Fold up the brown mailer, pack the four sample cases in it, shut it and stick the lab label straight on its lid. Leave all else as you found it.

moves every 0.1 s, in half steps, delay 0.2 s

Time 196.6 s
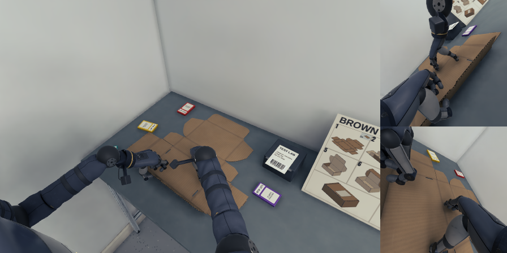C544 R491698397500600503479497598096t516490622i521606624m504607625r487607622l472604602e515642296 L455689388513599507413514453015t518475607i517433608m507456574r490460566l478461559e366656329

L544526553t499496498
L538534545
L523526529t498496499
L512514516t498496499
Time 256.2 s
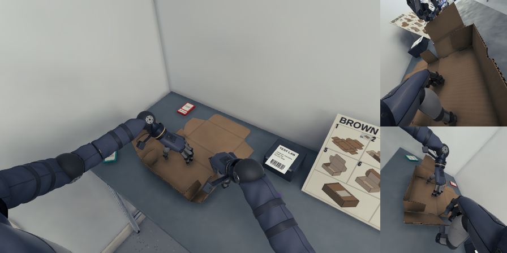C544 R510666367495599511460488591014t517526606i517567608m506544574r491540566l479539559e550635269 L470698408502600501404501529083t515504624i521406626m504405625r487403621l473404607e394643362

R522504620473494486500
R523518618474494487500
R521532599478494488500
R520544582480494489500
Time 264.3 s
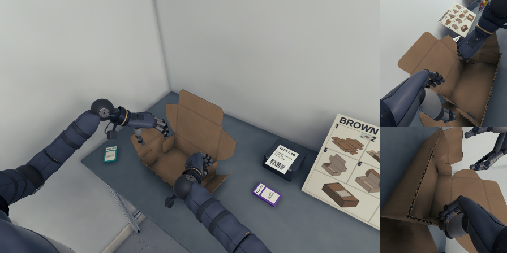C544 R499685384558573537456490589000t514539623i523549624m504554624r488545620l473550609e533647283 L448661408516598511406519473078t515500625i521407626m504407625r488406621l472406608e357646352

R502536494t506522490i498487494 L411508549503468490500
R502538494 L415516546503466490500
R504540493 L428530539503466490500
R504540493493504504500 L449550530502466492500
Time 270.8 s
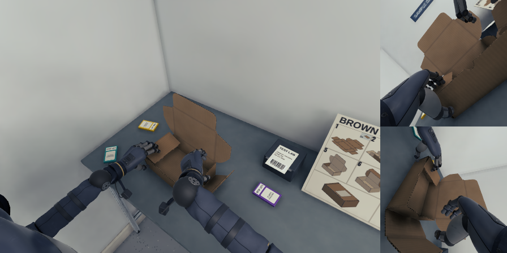C544 R500663366545579541452482586048t515515625i520578626m505579625r487577622l472580610e547639270 L445688402535576555441563450064t515490625i521413625m504408625r487411621l472416609e361667305

R593512438505490514500r500501500
R585528444504490516500 Lt501496500
R559560464504490516500m499500500
R529588483504490516500
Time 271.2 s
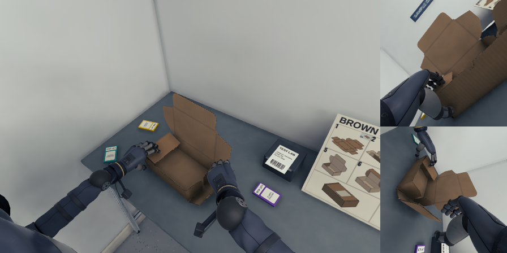C544 R519665353533581548447474581049t515515624i521578626m505579625r487579622l473582610e559625244 L445688402535576555441563450064t515490625i521413625m504408625r487411621l472416609e360667305

R509572496503492511500
hold
R499504502500500500500 Lt501497500
hold
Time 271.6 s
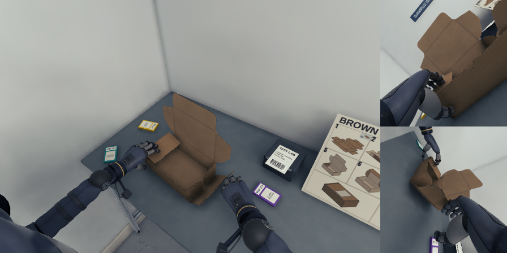C544 R523678351524582551445468577049t515515624i521578626m504579625r487579622l473582610e558626238 L445688402535576555441563450064t515490625i521413625m504408625r487411621l472416609e360667305

R497502503 Li500502500
R477502515500504500500
R457500528500506500500
R449490538499500498500
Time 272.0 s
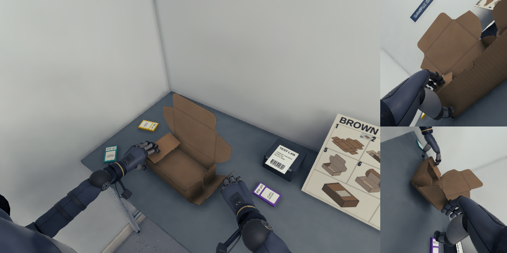C544 R521678352525582551446468578049t515515624i521578626m504579625r487579622l473582610e557628239 L445688402535576555441563450064t515490625i521413625m504408625r487411621l472416609e361667305

R453478545499492496500e501506560
R456480550499486496500e503498567
R453488554499484498500m501500501
R448498556499482498500
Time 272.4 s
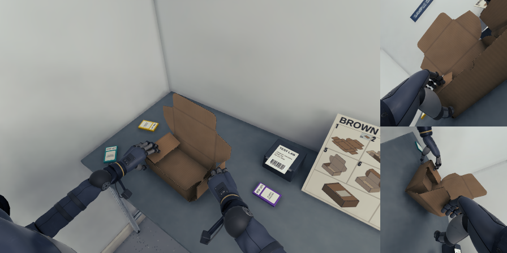C544 R511674361525582552443470576049t515515624i521578626m504579625r487579622l473582610e555632251 L445688402535576555441563450064t515490625i521413625m504408625r487411621l472416609e361667305

R447506558499482498500
R450516557497480497500
R455524554497480497500
R463534544499486498500i501503500m500500499
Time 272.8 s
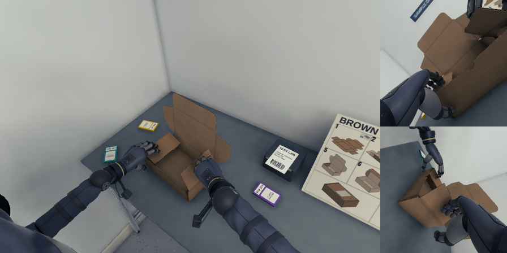C544 R500675372519582553432472568048t515515624i520576625m504579626r487579622l473582610e553632266 L445688402535576555441563450064t515490625i521413625m504408625r487411621l472416609e361667305

R473544532498492499500i501505500
R483552518i501505500
R491556510
R497556503
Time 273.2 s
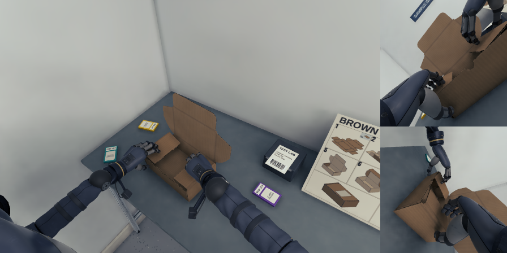C544 R493683379516583554427473563049t515515624i521580625m504579625r487579622l473582610e549635275 L445688402535576555441563450064t515490625i521413625m504408625r487411621l472416609e361667305

R502548501i501499500
R504532499
Rt500501500i500500501r500499500 Lt500498500m500506500
Rt500506500i499497500m500499500r500496500l500496500
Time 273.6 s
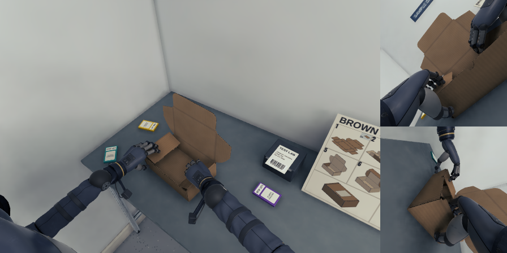C544 R493693379516583554427473563051t515515624i522582625m504579625r487579622l473582610e545639274 L445688402535576555441563450064t515490625i521413625m504408625r487411621l472416609e361667305

Rt501511499i499494500m500498500
Rt501515498i500491499m500497500 L499510502t501497500m500507500
Rt501510499i500494500
Rt501507499m500498500r500498500l500497500
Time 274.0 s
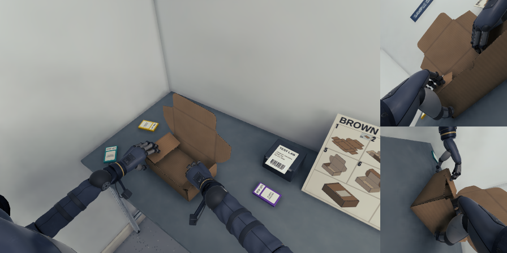C544 R494693379516583554427473563045t515519624i521579625m504577625r487575622l473578610e545639274 L445688402535576555441563450064t515490625i521413625m504408625r487411621l472416609e361667305

Rt500504500i500498500
R498500506507498498500t501510498i500495499m500498500
R507502506518496494500t502523494i500488498m500495499
R514508504523496492500t504537488i499481496m500492498
